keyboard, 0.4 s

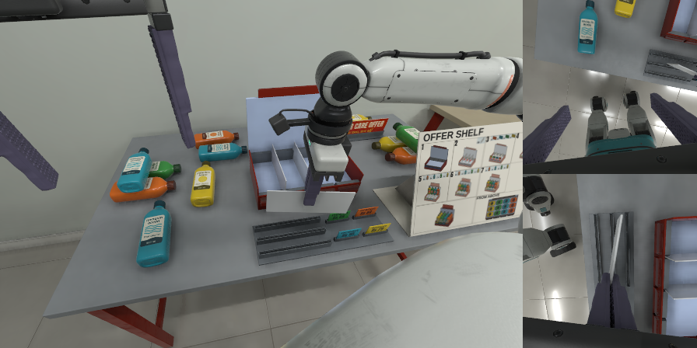R 108 358 302, -1 100 0, 2 0 100, 2. L -151 135 179, 0 100 0, 87 0 50, 128. Base. Head -30 43. Camera 547, 0 68 73, 100 0 0

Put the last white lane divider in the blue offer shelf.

R> d22 r1 w49 e16 x2
